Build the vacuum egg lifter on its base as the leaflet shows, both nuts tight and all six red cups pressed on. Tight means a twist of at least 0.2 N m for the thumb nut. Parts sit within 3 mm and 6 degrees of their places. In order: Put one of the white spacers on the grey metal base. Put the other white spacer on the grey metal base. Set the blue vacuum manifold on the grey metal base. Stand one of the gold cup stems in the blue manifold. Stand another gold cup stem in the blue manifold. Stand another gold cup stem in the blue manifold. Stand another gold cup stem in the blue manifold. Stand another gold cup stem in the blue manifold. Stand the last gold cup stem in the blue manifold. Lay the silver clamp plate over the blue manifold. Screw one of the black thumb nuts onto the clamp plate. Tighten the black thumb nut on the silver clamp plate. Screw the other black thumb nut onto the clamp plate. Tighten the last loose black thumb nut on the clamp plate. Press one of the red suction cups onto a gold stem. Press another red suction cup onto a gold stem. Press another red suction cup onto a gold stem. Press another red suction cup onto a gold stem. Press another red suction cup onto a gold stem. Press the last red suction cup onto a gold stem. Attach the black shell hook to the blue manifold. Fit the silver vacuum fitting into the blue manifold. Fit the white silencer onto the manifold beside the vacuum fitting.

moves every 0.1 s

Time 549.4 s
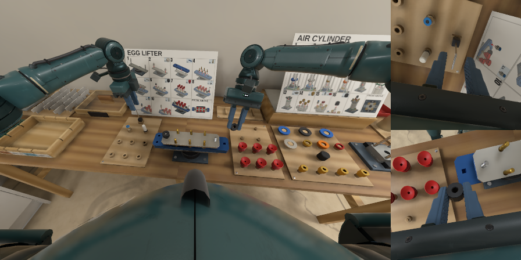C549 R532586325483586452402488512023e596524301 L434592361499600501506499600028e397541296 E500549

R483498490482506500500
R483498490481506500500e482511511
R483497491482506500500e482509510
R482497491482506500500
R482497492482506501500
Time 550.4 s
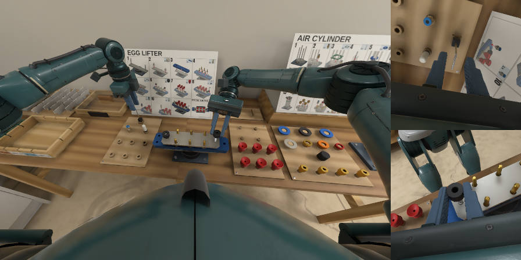C549 R517586317471550418406500534023e582537309 L434592361499600501506500600028e397542296 E500549

hold
hold
R499502501
R499504501
R499506501
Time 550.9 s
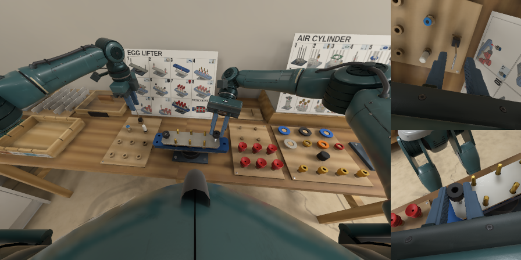C549 R517587317471550418406500534023e582537309 L434592361499600501506500600028e397542296 E500549

R500506500
R500509500
R500510500
R500507500
hold
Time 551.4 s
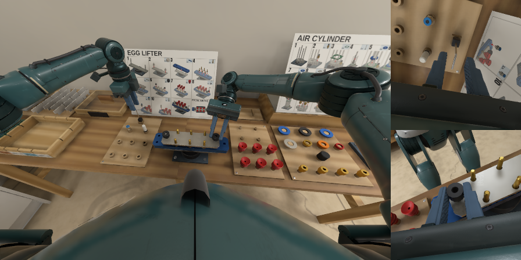C549 R517590317471550418406500534023e581540309 L434592361499600501506499600028e396542296 E500549

hold
R500502500501500500515
hold
hold
hold
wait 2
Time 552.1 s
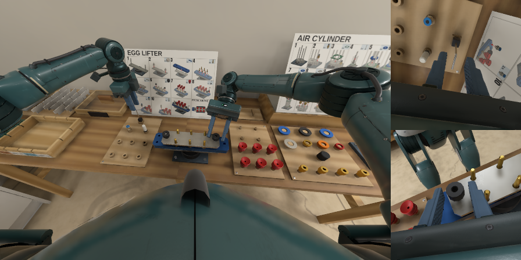C549 R517591317471550419406500534038e581540309 L434592361499600501506500600028e397542296 E500549

R500489500
R500479500e502485499
R500475499505497500500
R501480499510493500500
R501489500513491501500
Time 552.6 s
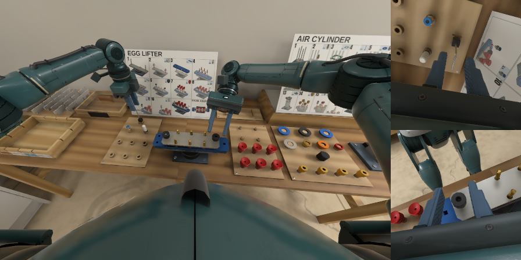C549 R517582317475556421404498529038e583533308 L434592361499600501506500600028e397542296 E500549

R501498500515490501500
R501502500516490501500 L500500500
R501503500516489501500
R501503500515489500500
R500502501516489500500
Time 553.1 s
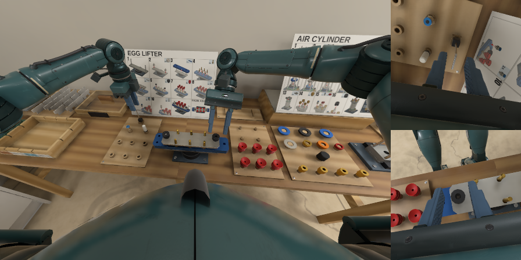C549 R518583317488576436401491508038e584526307 L434592361499600501506500600028e396542296 E500549

R500502501516490501500e502484496
R500502501515490501500
R501502501515490500500
R500501501516490501500
R500501501516489501500
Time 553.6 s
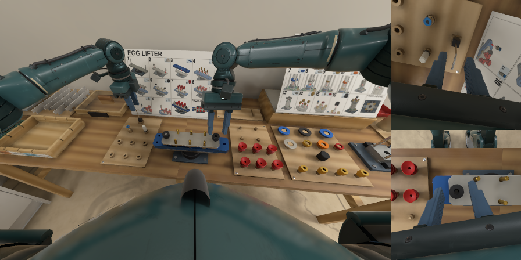C549 R518584317497592460401490486038e585519305 L434592361499600500506500600028e397542296 E500549

R500501501516489501500
R499501502516490500500
R499501502515490500500
R499501502515490501500
R500500501514490501500e504489494
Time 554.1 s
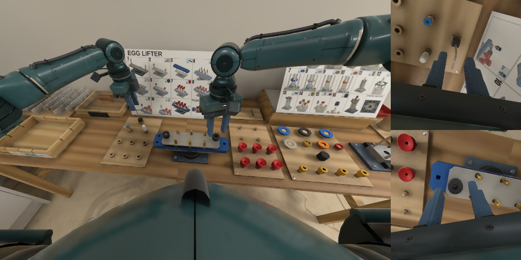C549 R518584318500599488407496465038e588514302 L434592361499600501506500600028e397542296 E500549

R500501501511493501500
R499503501507492500500
R500503500503476500500
R500502500501457500500e502506501
R500500500500448500500
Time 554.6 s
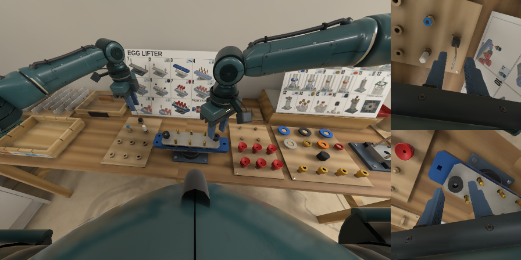C549 R518585318500600500428500431038e589513301 L434592361499600501506500600028e396542296 E500549

R500500500500447500500
R500500500500446500500e503508502
R500500500500446500500
R500500500500446500500
R501501500500446499500e502506501
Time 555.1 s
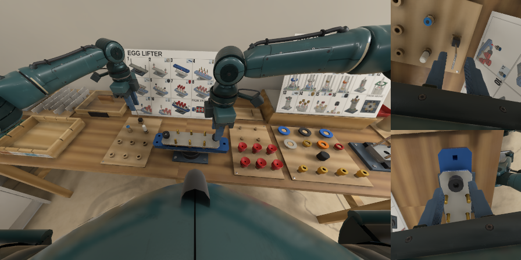C549 R518585318500600500519500402038e590518303 L434592361499600501506499600028e397542296 E500549

R500500500500447500500
R500500500500451500500
R500500500500469500500
R500500500500488500500
hold
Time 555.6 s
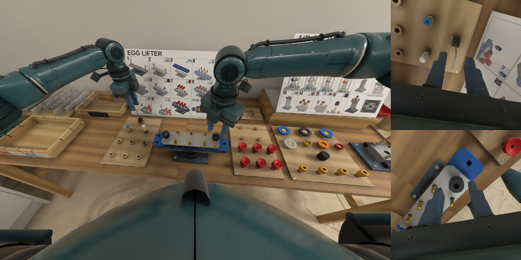C549 R518585318500600500576500435038e591520303 L434592361499600501506500600028e396542296 E500549

hold
R500507500
R500513499500500499500
R500516499e498503502
R500514500
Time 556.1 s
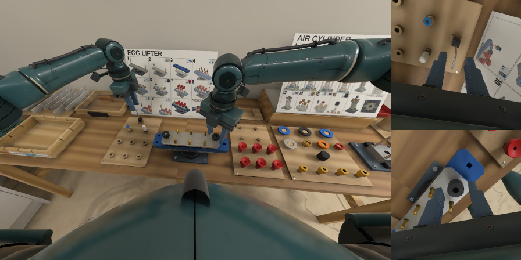C549 R518590318501600500576499435038e590522304 L434592361499600501506500600028e396542296 E500549

R501508500
hold
R500500500
R499500500501500500477
hold
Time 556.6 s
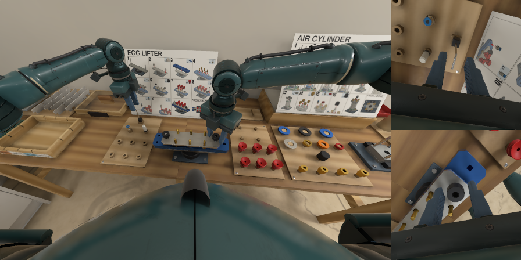C549 R518592318501600500576499435033e590523304 L434592361499600501506500600028e396542296 E500549

hold
hold
hold
hold
R501500500500521501500
R500500501500543501500
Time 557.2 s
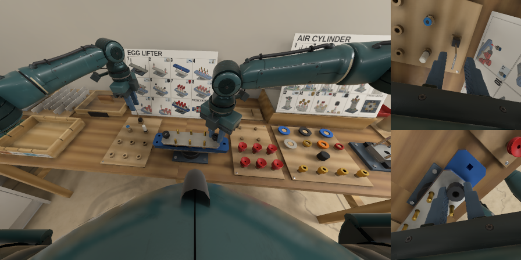C549 R518592318501600500568500427025e590522304 L434592361499600501506500600028e397542296 E500549

R500500501500551500500e500494499
R501500501500552500500
R501500501500552500500
R501500500501552500500e499493499
R501500500501552500500
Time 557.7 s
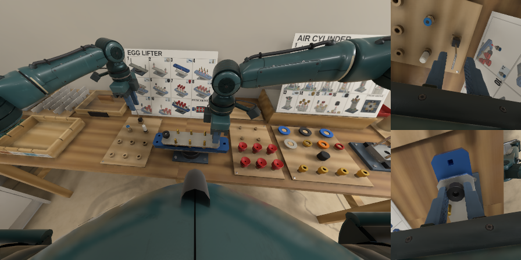C549 R518592318501600500480500402025e589520304 L434592361499600501506500600028e397542296 E500549

R501500500501552500500e499491498
R501500500501552500500
R501500500501552500500
R501500500501552500500e499491498
R501500500501552500500
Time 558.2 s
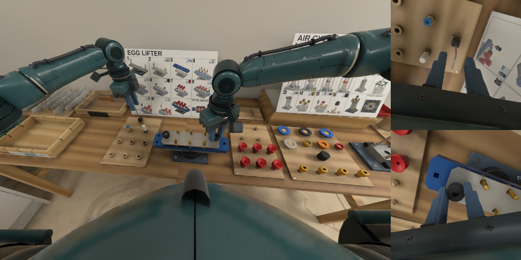C549 R518592318501600500408501461025e588516303 L434592361499600501506500600028e397542296 E500549

R501500500500552500500
R501500500500552500500e498492498
R500500500501552500500
R500500499501552500500
R500500499501552501500e498491498
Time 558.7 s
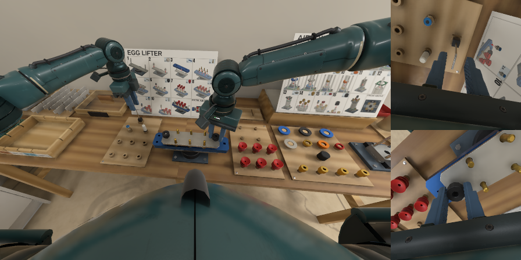C549 R518592318501600500415501553025e587513302 L434592361499600501506500600028e396541296 E500549

R500500499500552501500
R500500499500551501500
R500499500501549501500e496490497
R500499500501530500500
R500499500500511500500
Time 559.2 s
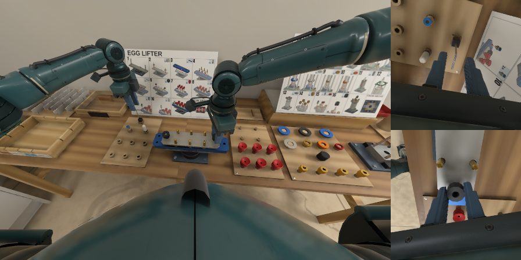C549 R518592318501600500482500598025e585508301 L434592361499600500506500600028e397542296 E500549

hold
hold
R500499500501500500511
hold
hold
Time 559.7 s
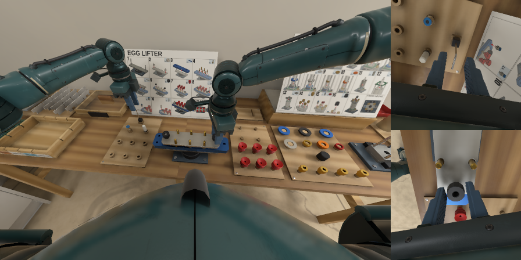C549 R518592318501600500484500599035e585508301 L434592361499600501506500600028e396542296 E500549

hold
R500501500500496500500
R500500500499478500500
R500500500499458500500
R500500500500447500500e502509502
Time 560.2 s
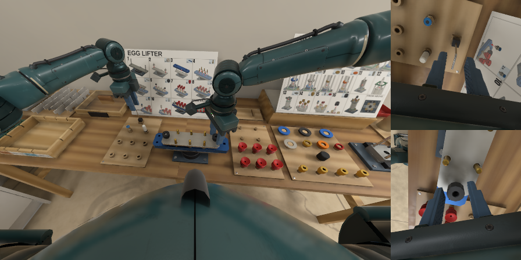C549 R518592318501600500453500588036e586511302 L434592361499600501506499600028e396542296 E500549

R499501500500446500500
R500500500500445499500
R500500500500445499500e502507502
R500500500500446500500
R500500500499446500500
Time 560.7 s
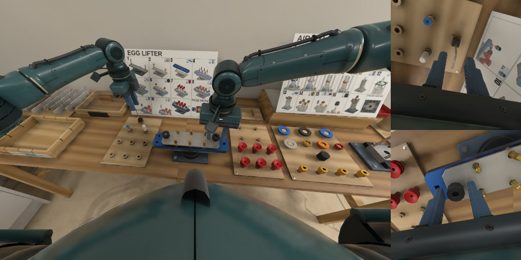C549 R518592318501600501402501517036e588515302 L434592361499600501506499600028e396542296 E500549

R500500500499446499500e500507502
R499500500500445499500
R499500500500445500500
R500500500500446500500e502506501
R501500500500446500500
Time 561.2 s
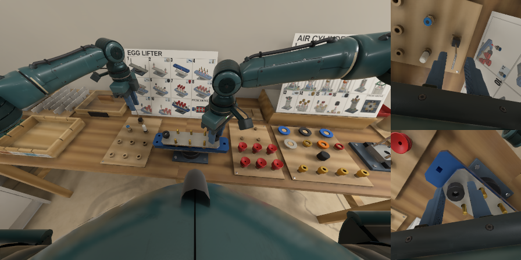C549 R518592318501600500440500420036e589519303 L434592361499600501506500600028e396542296 E500549

R500500500500446499500e501504501
R500500500500445499500
R500500500500445499500
R500500500499446500500e502504500
R500500500499446500500
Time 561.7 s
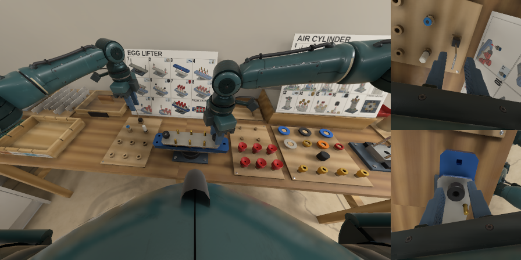C549 R518592318501600500537500407036e590522304 L434592361499600501506500600028e396542296 E500549

R500500500500446500500
R500500499500446500500e502503500
R500500500500446500500
R500500500500446499500
R500500500500446499500e500504501
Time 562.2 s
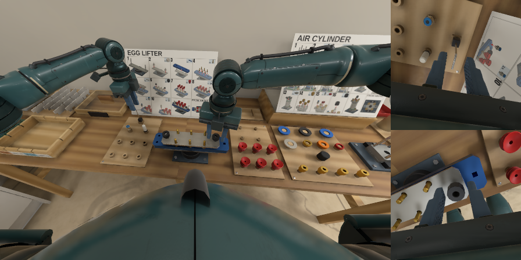C549 R518591318501600500598499481036e590524304 L434592361499600501506499600028e396542296 E500549

R500500500500445500500
R500500500500445500500
R500500500500445500500e501503500
R500500500500445500500
R500500500500450499500
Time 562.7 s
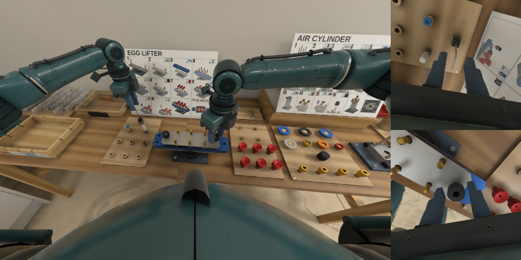C549 R518591318500600500568499574036e591526304 L434592361499600501506500600028e397542296 E500549

R501500500500469499500
R500500500500488500500
hold
R500500500500500500480
hold
